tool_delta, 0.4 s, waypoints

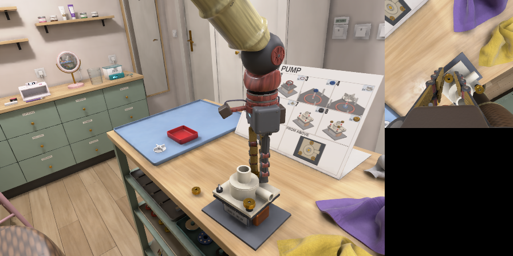R 131 364 505, 1 100 1, 3 1 -100, 28. Camera 466, -4 42 91, 99 11 0

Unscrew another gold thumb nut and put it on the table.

R499498501500500477489
